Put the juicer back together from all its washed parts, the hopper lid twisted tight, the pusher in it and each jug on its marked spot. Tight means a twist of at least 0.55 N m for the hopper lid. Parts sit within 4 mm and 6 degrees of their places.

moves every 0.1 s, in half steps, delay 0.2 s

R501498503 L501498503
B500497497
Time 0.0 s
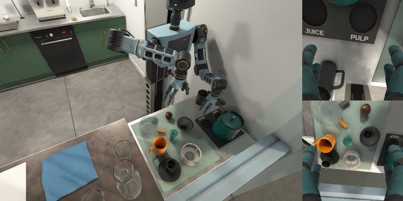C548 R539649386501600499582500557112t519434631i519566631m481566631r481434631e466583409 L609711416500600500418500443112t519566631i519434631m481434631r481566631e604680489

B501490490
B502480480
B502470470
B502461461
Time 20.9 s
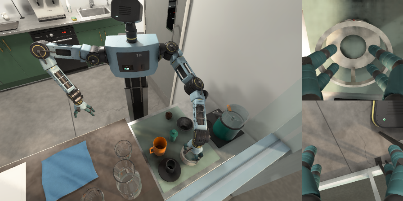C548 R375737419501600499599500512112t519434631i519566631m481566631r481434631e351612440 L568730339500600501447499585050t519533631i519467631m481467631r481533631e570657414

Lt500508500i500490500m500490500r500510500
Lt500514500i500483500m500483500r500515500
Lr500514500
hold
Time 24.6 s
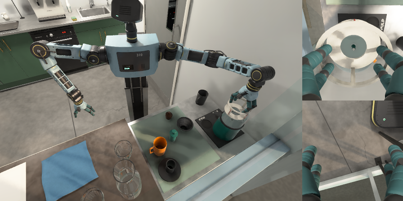C548 R376737420500600499599500512112t519434631i519566631m481566631r481434631e351612440 L633662382499600500454500589072t517547632i519459632m481458632r481546631e601630448

L523536516
L506522509501500498500
hold
hold
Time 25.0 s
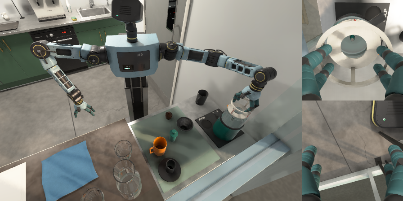C548 R376737419500600499599500512112t519434631i519566631m481566631r481434631e351612440 L639669386499600500454500589072t517547632i519459632m481458632r481546631e602631451

hold
L499498502
hold
L500498500499500502500
L502498497494496506500
L505500496492496509500
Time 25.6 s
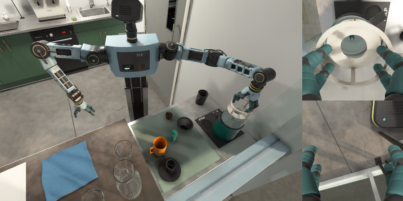C548 R376737420500600499599500512112t519434631i519566631m481566631r481434631e351612440 L639669386499600500454499589072t517547632i519459632m481458632r481546631e602631451

L506506499494496510500
L504508500495498509500
L505508503
L502504504500500500500
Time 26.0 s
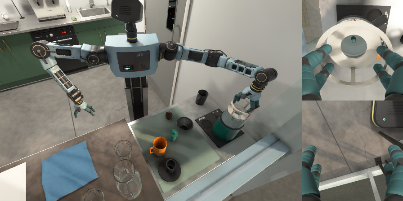C548 R376737420500600499599500512112t519434631i519566631m481566631r481434631e351612440 L640670385494600497453500588072t517547632i519459632m481458632r481546631e602631449

L501502503502500497500
L497504501502500492500
L494508499505500489500
L493518500505500489500
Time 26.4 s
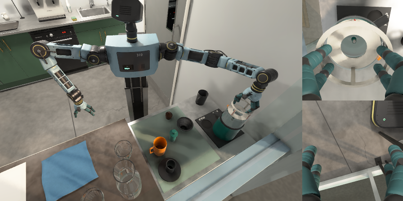C548 R376737420500600499599500512112t519434631i519566631m481566631r481434631e351612440 L640671385494600497452500588072t517547632i519459632m481458632r481546631e602632449

L493530500
L494544501
L496556502e503504507
L498560503
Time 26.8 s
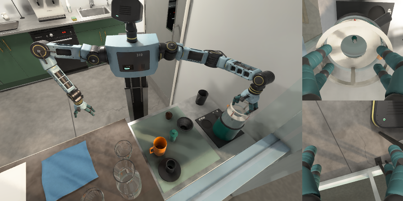C548 R376737419500600499599500512112t519434631i519566631m481566631r481434631e351612440 L639675385500600499452501588072t517547632i519459632m481458632r481546631e602633451

L498558503
L498550503
L498540503
L498528503
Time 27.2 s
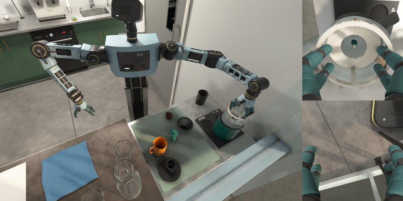C548 R376737420500600499599500512112t519434631i519566631m481566631r481434631e351612440 L639685385500600499452500588072t517547632i519459632m481458632r481546631e602634452

L499518502
L499508502
L499504502
hold
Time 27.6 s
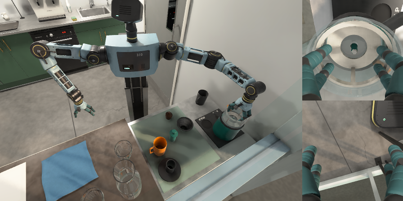C548 R376737420500600499599500512112t519434631i519566631m481566631r481434631e351612440 L639690385500600499452501588072t517547632i519459632m481458632r481546631e602635452

hold
hold
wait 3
L496498502
hold
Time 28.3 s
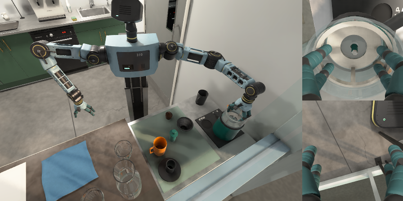C548 R376737420500600499599500512112t519434631i519566631m481566631r481434631e351612440 L639691385500600499452501588072t517547632i519459632m481458632r481546631e602635452

hold
L499498502500500500500
hold
Lt502497499i500504499m500504499r500494500
Lt502491499i500510499m500510499r500488500
L498494503t501490499i500511499m500510499
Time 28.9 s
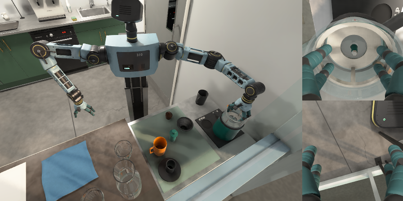C548 R376737419500600499599500512112t519434631i519566631m481566631r481434631e351612440 L639691385500600499453501588072t517547632i519459632m481458632r481546631e602635452

L498470503t500488500i500505500m500505500r500488500
L498444503t500495500i500504500m500505500r500495500
L486424503t500495500r500495500
L466422502500498500500t500494500i500509499m500509499r500491499
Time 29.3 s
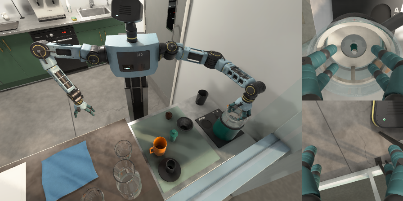C548 R376737420500600499599500512112t519434631i519566631m481566631r481434631e351612440 L639687385500600499453501588052t518535631i519467631m481467631r481534631e602634453

L432434503500494500500t500480495i500529491m500528491r500471491
L403452506502490501500t500494499i500509498m500509498r500491498
L382474509502484501500t500503501i500493501m500493501r500506501
L371494512502478501500
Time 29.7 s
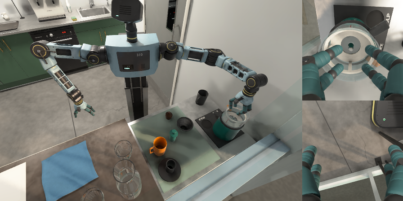C548 R376737420500600499599500512112t519434631i519566631m481566631r481434631e351612440 L630675385500600499450501587020t519521629i519485627m481485627r481516627e603631457

L369514511501474503500
L370526509501474503500t500502500m500495501
L372540506502474504500
L375548505502474504500
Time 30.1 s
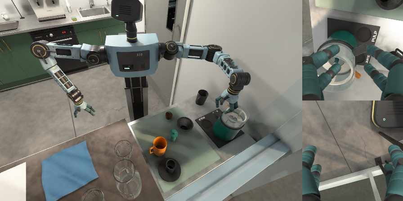C548 R376737420500600499599500512112t519434631i519566631m481566631r481434631e351612440 L608676386501600499439501579044t519530631i519470631m481470631r481529631e603628463

L377558505500474504500
L382564505500472504500
L387574508501472503500
L393580509501474503500
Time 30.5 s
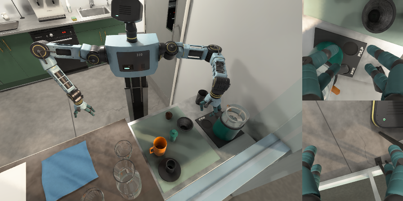C548 R376737419500600499599500512112t519434631i519566631m481566631r481434631e351612440 L587685387501600500427501568045t519531631i519470631m481470631r481530631e603630461

L403590509499476502500
L416596507499480502500e491536469
L433594506499486502500e491534469
L451584503
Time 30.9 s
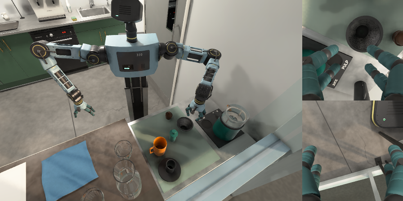C548 R376737419500600499599500512112t519434631i519566631m481566631r481434631e351612440 L570700388501600500418500557045t519531631i519470631m481470631r481530631e602637456

L470564503
R501498503 L486544501
L496524502499500502500
hold
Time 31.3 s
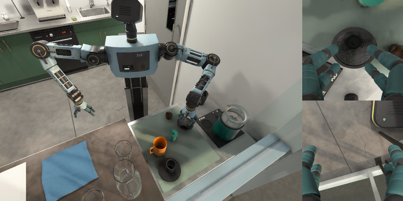C548 R376737419500600499599500512112t519434631i519566631m481566631r481434631e351612440 L564712388500600500416500554045t519531631i519470631m481470631r481530631e601642453

hold
L499500502
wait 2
L506516513
L510534522
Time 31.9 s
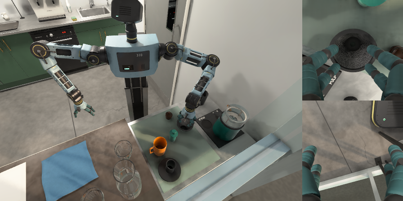C548 R376737420500600499599500512112t519434631i519566631m481566631r481434631e351612440 L564714388500600500416500554045t519531631i519470631m481470631r481530631e601642452

L513550524
L512556519
L507554511
L503548507
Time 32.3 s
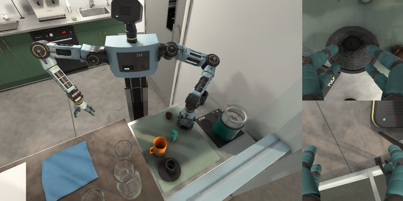C548 R376737420500600499599500512112t519434631i519566631m481566631r481434631e351612440 L565720390500600500416500554045t519531631i519470631m481470631r481530631e601643454

L501530503
hold
hold
L501500503
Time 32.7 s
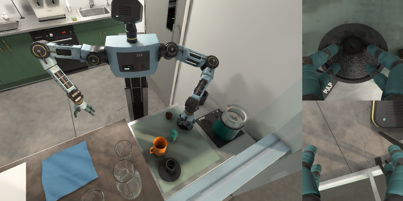C548 R376737420500600499599500512112t519434631i519566631m481566631r481434631e351612440 L566727391499600500416499554045t519531631i519470631m481470631r481530631e600645454

hold
hold
hold
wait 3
Lt500509500i500486500m500486500r500514500
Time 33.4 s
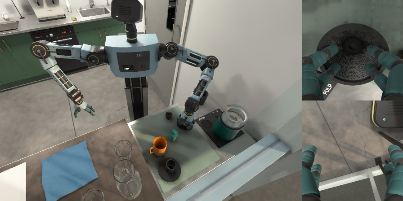C548 R376737420500600499599500512112t519434631i519566631m481566631r481434631e351612440 L566728391500600500416500554045t519531631i519470631m481470631r481530631e600645454

hold
Lt500508500
Li500490500m500493500r500509500
L502500501t500506500i500484499m500488499r500515499
Lt500509500i500480498m500483498r500520498
Lt500511500m500480498
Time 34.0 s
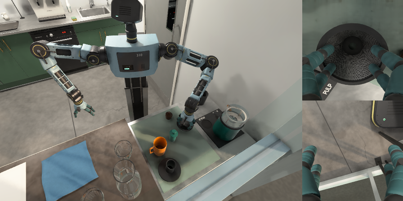C548 R376737420500600499599500512112t519434631i519566631m481566631r481434631e351612440 L566727391499600500416500554059t518537631i519462631m481461631r481538631e600645454

Lt501513499m500480497
Lt501515499r500520498
Lt502517498
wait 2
L501480503t500502500i500491500m500492500r500508500
L501454503t500503500i500484499m500487499r500513499
L512418500i500480498m500483499r500517498
L523392500t501505501m500481498r500520498
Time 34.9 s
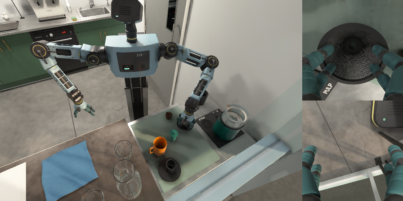C548 R376737420500600499599500512112t519434631i519566631m481566631r481434631e351612440 L566726391500600500416500554060t518539631i519462631m481461631r481539631e601644454

L535380500t501507500i500480497m500480497
L545376499t501509500m500480497r500520498
L556382497
L564386495
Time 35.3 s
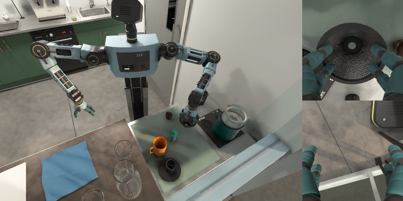C548 R376737420500600499599500512112t519434631i519566631m481566631r481434631e351612440 L570708391500600499416500554061t518537631i519460631m481459631r481537631e603636459

L573392496
L579394497
L588398495
L591402493
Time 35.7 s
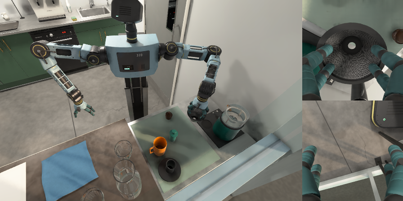C548 R376737420500600499599500512112t519434631i519566631m481566631r481434631e351612440 L581689390499600500416500554061t519537631i519460631m481459631r481537631e603630464

L596410493
L600416494
L609424494
L615430493
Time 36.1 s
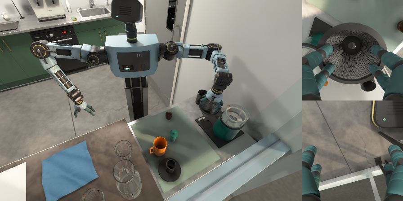C548 R376737420500600499599500512112t519434631i519566631m481566631r481434631e351612440 L597673389499600500416499554061t519537631i519460631m481459631r481537631e603628464

L619440493
L622452493e495502450
L619472493
L612490494
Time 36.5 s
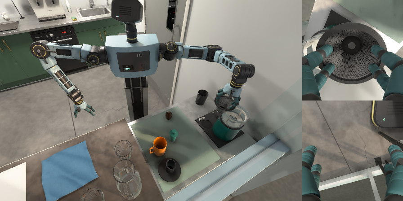C548 R376737420500600499599500512112t519434631i519566631m481566631r481434631e351612440 L617661387498600500416499554061t519537631i519460631m481459631r481537631e603629457

L592516495
L569534498
L542540500
L521534501
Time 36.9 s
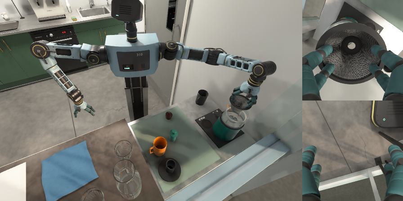C548 R376737420500600499599500512112t519434631i519566631m481566631r481434631e351612440 L635660385498600500416498554061t519537631i519460631m481459631r481537631e602629449

L506520501
hold
L499500502
hold
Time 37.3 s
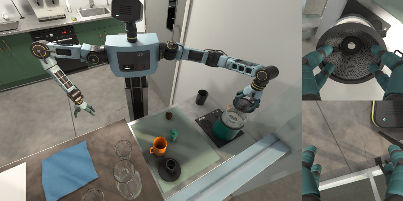C548 R376736420500600499599500512112t519434631i519566631m481566631r481434631e351612440 L639666385499600500416499554061t519537631i519460631m481459631r481538631e601630449

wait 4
L496498502
hold
hold
L498498503
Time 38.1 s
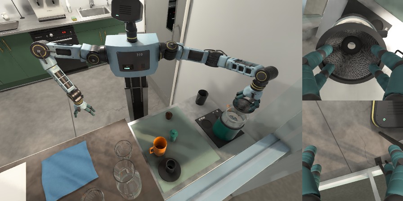C548 R376737420500600499599500512112t519434631i519566631m481566631r481434631e351612440 L639666385499600500416500554061t519537631i519460631m481459631r481538631e601630449

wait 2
L498518503
L497540505502500501500
L496556507
L496562507501500503500
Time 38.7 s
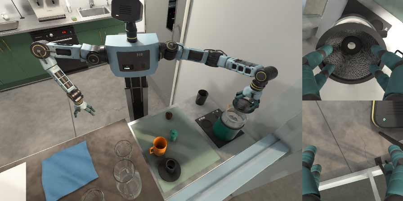C548 R376737420500600499599500512112t519434631i519566631m481566631r481434631e351612440 L639668385499600500416499554061t519537631i519460631m481459631r481538631e602631450

L497564505
L498562503
L500552504
L500540504
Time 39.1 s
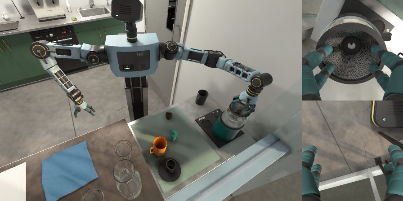C548 R376737420500600499599500512112t519434631i519566631m481566631r481434631e351612440 L638679386498600501416498554061t519537631i519460631m481459631r481538631e602633452

L500530504
L498524503
hold
L499506502
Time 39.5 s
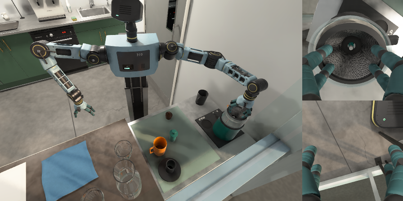C548 R376737420500600499599500512112t519434631i519566631m481566631r481434631e351612440 L638686386498600501416498554061t519537631i519460631m481459631r481538631e602635453

hold
hold
hold
Lt500495500i500512500m500512500r500495500
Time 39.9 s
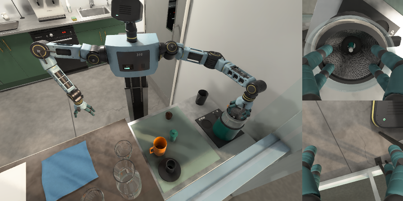C548 R376737420500600499599500512112t519434631i519566631m481566631r481434631e351612440 L638688386498600501416498554061t519537631i519460631m481459631r481538631e602635452

L499498502
L497484501
L497458501t500495500i500505500m500505500r500495500
L483442501t500495500i500503500m500504500r500495500
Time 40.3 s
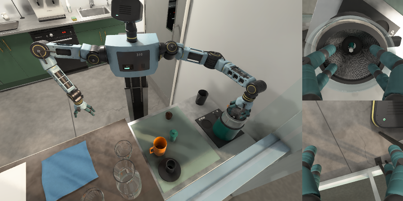C548 R376737420500600499599500512112t519434631i519566631m481566631r481434631e351612440 L638687386498600501416498554048t519533631i519469631m481468631r481534632e602635452

L456440499t500494498i500509498m500509498r500491498
L421452498t500481494i500529490m500529490r500471490
L390470500t500499500i500499500m500501500r500498500
L369488506i500493502m500493502
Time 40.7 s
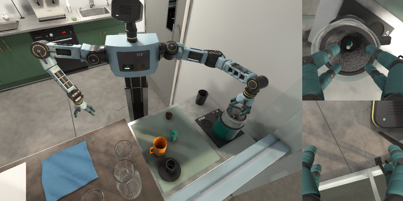C548 R376737420500600499599500512112t519434631i519566631m481566631r481434631e351612440 L632678385499600500416499554029t519524629i519479629m481479629r481523630e602633455

L361504513t500509503i500485504
L361514520
L362524526
L365532529501498503500
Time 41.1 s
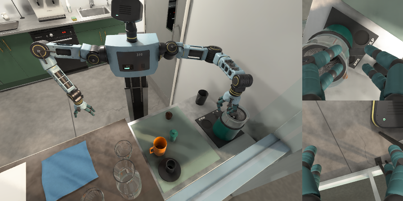C548 R376737420500600499599500512112t519434631i519566631m481566631r481434631e351612440 L610677387500600500416500554038t519527631i519473631m481473631r481527631e603629462

L364540534r500501500
L367546538
L369548541501500503500
L375552547
